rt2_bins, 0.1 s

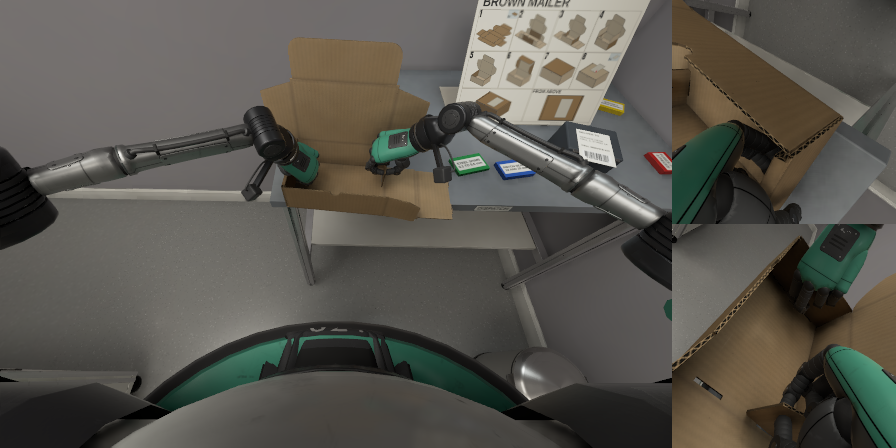R 508 -113 37, 22 -2 -97, 13 99 1, 0, tips 17 35 107, 20 49 107, 7 45 59, -10 43 56, -22 42 51. L 516 111 30, 59 38 -71, 9 84 53, 22, tips 12 -28 123, 23 -67 125, 6 -64 125, -10 -41 61, -21 -40 55. Base. Head 0 57. Camera 84 1 515, 50 0 -86, 0 -100 0

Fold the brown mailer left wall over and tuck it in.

0 128 128 128 128 128 128 255 128 128 128 128 128 128 128 128 128 128 128 128 128 128 128 129 128 129 127 120 128 232 128 128 128 128 128 128 128 128 128 128 128 128 128 128 128 128 128 128 128 128
